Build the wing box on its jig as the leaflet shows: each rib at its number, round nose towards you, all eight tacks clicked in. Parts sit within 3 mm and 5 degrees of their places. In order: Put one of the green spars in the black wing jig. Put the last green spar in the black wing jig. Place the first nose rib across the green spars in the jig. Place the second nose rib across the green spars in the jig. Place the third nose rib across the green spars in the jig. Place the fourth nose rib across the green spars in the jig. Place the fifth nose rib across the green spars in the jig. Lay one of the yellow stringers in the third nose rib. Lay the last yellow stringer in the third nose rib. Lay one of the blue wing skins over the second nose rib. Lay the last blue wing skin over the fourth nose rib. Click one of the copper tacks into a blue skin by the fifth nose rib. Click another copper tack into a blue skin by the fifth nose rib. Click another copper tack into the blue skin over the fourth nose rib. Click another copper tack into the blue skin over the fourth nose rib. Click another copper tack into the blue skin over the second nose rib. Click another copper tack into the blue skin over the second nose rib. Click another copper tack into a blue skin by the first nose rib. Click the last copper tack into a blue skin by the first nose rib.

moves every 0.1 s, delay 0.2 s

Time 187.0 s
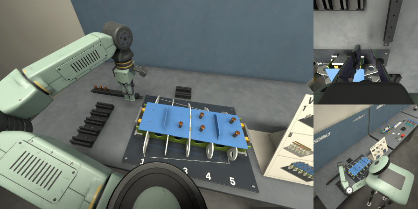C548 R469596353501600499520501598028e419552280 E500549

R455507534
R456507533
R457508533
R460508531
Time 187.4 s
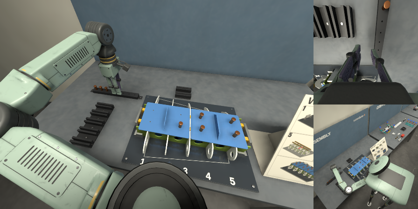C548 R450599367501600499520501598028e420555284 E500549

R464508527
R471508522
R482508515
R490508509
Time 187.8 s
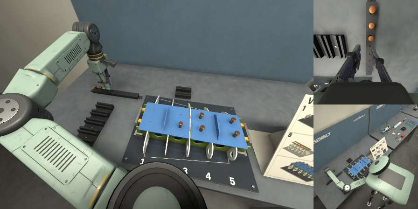C548 R433602379501600499520501598028e423557291 E500549

R496506504
hold
hold
hold
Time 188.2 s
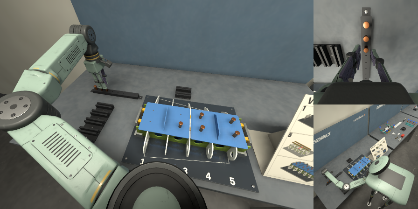C548 R427605383501600500520500598028e424559294 E500549

R500508501
R501516501
R501519500
R500515500
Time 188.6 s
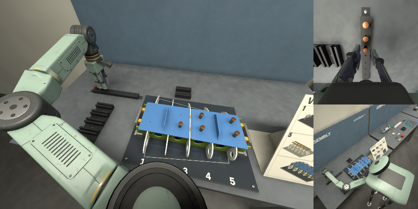C548 R427606383500600500520500598028e424560294 E500549

R500508500
hold
hold
R500500500500500500472
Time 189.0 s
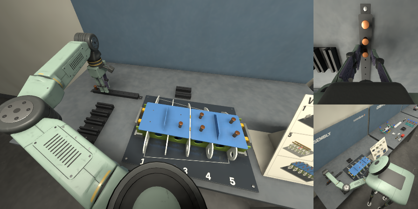C548 R428613383500600500520500598028e423563294 E500549

hold
hold
hold
hold
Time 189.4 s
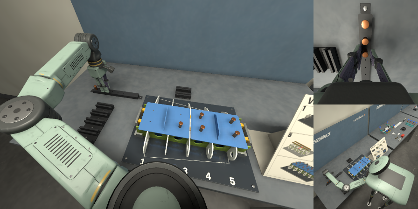C548 R428613383500600500520500598020e423563294 E500549

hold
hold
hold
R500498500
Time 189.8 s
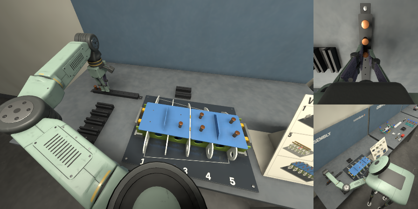C548 R428613383500600500520500598013e423563294 E500549

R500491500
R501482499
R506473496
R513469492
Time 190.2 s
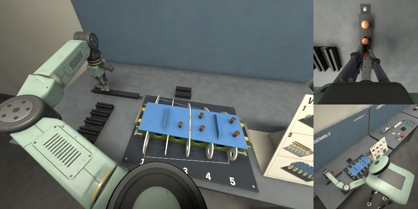C548 R428610383500600500520500598013e423562294 E500549

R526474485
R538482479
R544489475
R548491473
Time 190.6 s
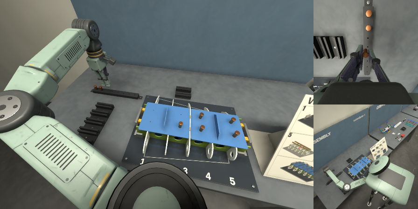C548 R435599379500600500520500598014e423556292 E500549

R548493473
R549493473
R549493473
R549493473
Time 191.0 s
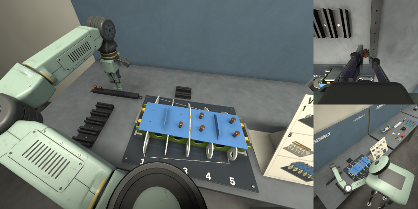C548 R455595368499600501520499598013e422552286 E500549

R548493473
R548493473
R549493473
R549493473
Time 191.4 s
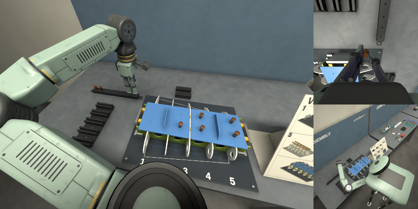C548 R475592357499600501520499598013e422549285 E500549

R549493473
R550493473
R549493473
R549493473e516496524
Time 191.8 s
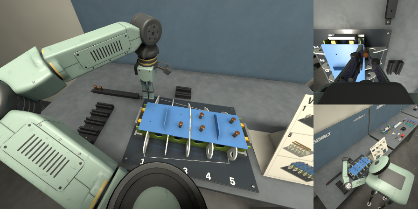C548 R495589345499600501520500598013e426543288 E500549

R548493473e518498527
R545494476e521500529
R540497478e520503528
R531501483e517503522
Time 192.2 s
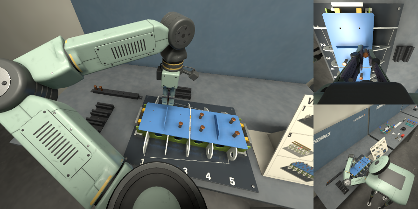C548 R515587334500600500520500598013e433540296 E500549

R519506490e510501513
R509509495e505501506
R503507498e500503502
hold
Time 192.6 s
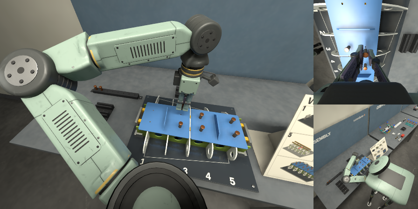C548 R526588328500600500520500598013e440540305 E500549

hold
hold
R499507501
R499514502
R499516501
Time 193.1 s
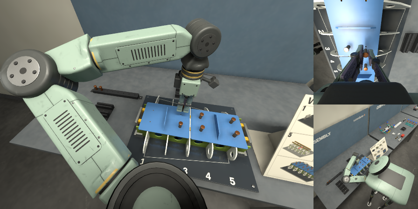C548 R527589328500600500520500598013e440541306 E500549

R500512500
R500510500
R500513500
R500516500
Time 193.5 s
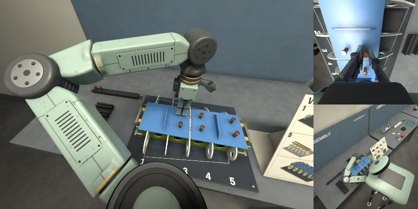C548 R526594328500600500520500598013e439543306 E500549

R499517500
R499514500
hold
hold
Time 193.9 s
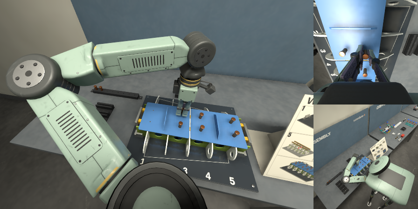C548 R527596328501600501520499598013e439544307 E500549

R499504501
R499498500
R498494500
R499491500
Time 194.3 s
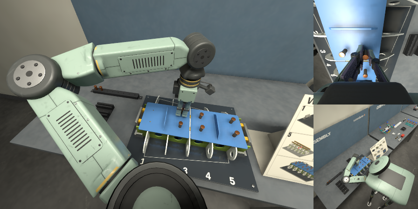C548 R527596328501600500520500598012e439544307 E500549

R499494500
hold
hold
hold
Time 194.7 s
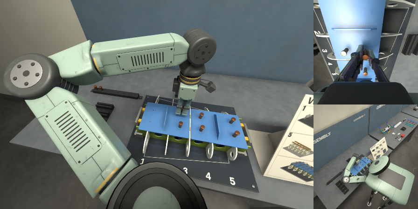C548 R526594328500600500520500598012e439543306 E500549

R501502500
R501504500
R501503500
hold
hold
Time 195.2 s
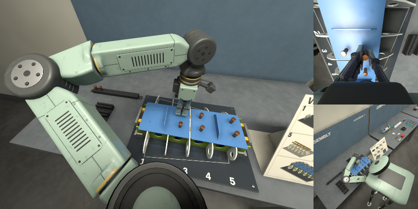C548 R526594328500600500520500598012e439543306 E500549

hold
R500502499
R500505499
R500506500
R500506500
